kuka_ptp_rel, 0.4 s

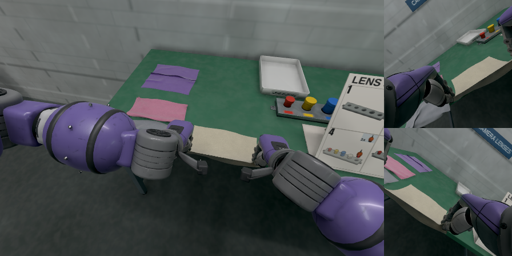R joints 47 43 -54 135 6 -89 64, 419 -116 106, 16 0 -99, 99 0 16, 0, tips 17 42 124, 25 49 125, 6 46 125, -11 43 56. L joints 87 46 -97 136 15 -89 95, 412 93 115, 16 0 -99, -99 0 -16, 0, tips 16 -41 125, 24 -47 125, 6 -48 126, -10 -43 56. Torso joints 475. Base. Head 12 50. Camera 139 16 540, 63 13 -77, 21 -98 0

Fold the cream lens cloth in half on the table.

R: PTP_REL {A1 0.10, A2 -0.09, A3 0.06, A4 -0.54, A5 0.11, A6 0.40, A7 -0.13}
R: GRIP(0.5)
L: PTP_REL {A1 -0.69, A2 0.09, A3 -0.05, A4 1.19, A5 -0.29, A6 -1.02, A7 0.45}
L: GRIP(0.2)
